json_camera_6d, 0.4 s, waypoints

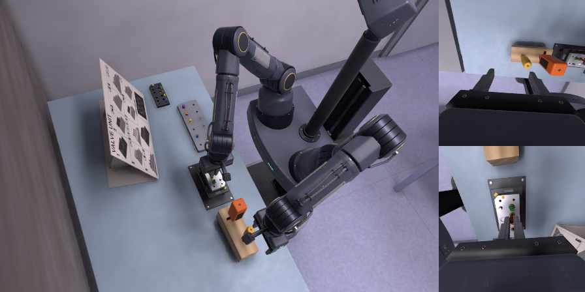R -22 99 1348, -13 49 86, -91 30 -30, 8. L 131 277 1098, -12 48 87, -41 -82 40, 76. Base. Camera 1349, 12 -49 -86
{"right": {"position": [-0.022, 0.099, 1.348], "rotation": [0.405, 0.821, -0.403, -0.906, 0.299, -0.300], "gripper": 0.008}, "left": {"position": [0.131, 0.277, 1.098], "rotation": [-0.903, 0.308, -0.300, -0.412, -0.820, 0.398], "gripper": 0.076}, "base": [0.000, 0.000, 0.000]}

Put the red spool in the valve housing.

{"right": {"position": [-0.024, 0.101, 1.351], "rotation": [0.405, 0.820, -0.405, -0.905, 0.299, -0.301], "gripper": 0.000}, "left": {"position": [0.131, 0.277, 1.098], "rotation": [-0.903, 0.308, -0.300, -0.412, -0.819, 0.399], "gripper": 0.076}, "base": [0.000, 0.000, 0.000]}
